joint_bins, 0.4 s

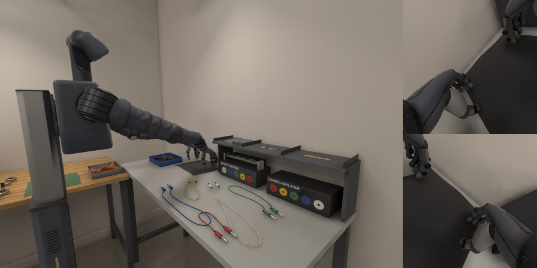R joints 65 -4 -76 34 36 -49 47, 719 11 36, 0 0 -100, 100 7 0, 46, tips 15 16 124, 21 77 125, 4 78 125, -12 78 122, -28 80 109. L joints 53 18 -40 47 43 -51 -3, 731 214 39, 0 0 -100, -96 28 0, 46, tips 15 -17 125, 21 -77 126, 4 -78 126, -13 -78 122, -28 -79 109. Torso joints 780. Base. Camera -33 -955 432, 58 80 -15, 81 -59 -2

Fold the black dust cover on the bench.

129 125 117 120 136 136 130 122 128 128 128 128 128 128 128 128 128 128 128 128 128 128 128 127 125 128 120 129 134 124 121 128 128 128 128 128 128 128 128 128 128 128 128 128 128 128 129 128 128 128
